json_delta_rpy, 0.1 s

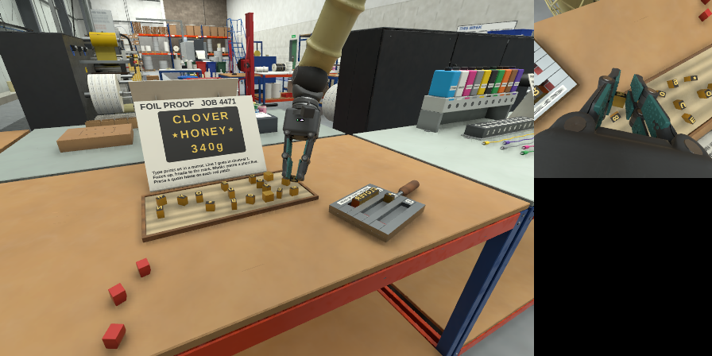R 625 -281 962, -29 43 -85, 83 56 0, 20. Base. Camera 225 105 1210, 72 -55 -43, -61 -80 0

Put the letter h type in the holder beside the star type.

{"arm": {"position": {"x": -11.0, "y": -12.7, "z": 0.9}, "rotation": {"roll": 2.5, "pitch": 1.1, "yaw": -2.7}, "grip": 0.14}}
